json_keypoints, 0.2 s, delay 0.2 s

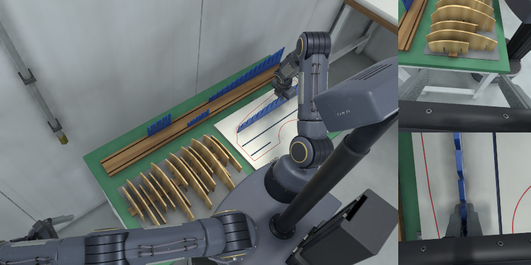R 357 -556 65, -3 -34 -94, -99 11 0, 6. L 395 510 211, -9 -76 -64, -99 11 0, 110. Base. Camera -22 465 1191, 37 -42 -83, -69 -72 5
{"right": {"points": [361.6, -515.4, 177.5, 370.2, -557.6, 64.8, 344.7, -554.8, 64.7]}, "left": {"points": [405.4, 601.2, 288.0, 330.3, 517.1, 211.1, 459.5, 502.7, 210.5]}, "base": [0.0, 0.0, 0.000]}

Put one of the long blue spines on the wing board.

{"right": {"points": [360.9, -516.1, 174.1, 366.9, -557.9, 61.3, 346.9, -555.7, 61.2]}, "left": {"points": [405.4, 601.1, 288.1, 330.3, 517.0, 211.2, 459.5, 502.6, 210.6]}, "base": [-0.1, 0.0, 0.000]}
